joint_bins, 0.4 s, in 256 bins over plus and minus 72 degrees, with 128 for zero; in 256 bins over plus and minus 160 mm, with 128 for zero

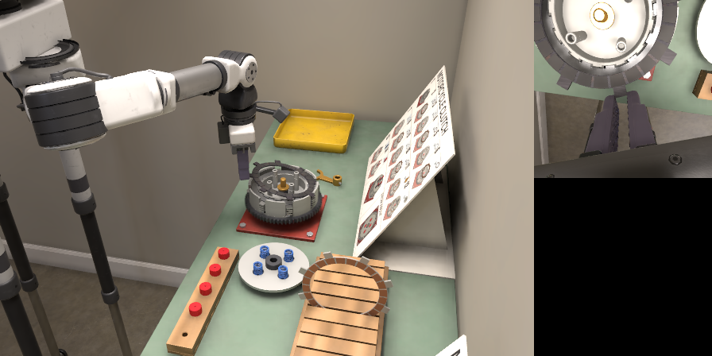R joints 55 108 -87 130 -75 80 52, 597 74 123, 1 0 -100, 38 -93 0, 11. Torso joints 643. Base. Camera 895 -813 685, -23 82 -53, 97 25 -3

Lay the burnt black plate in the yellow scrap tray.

128 129 130 127 131 129 127 0 128 128 128 128
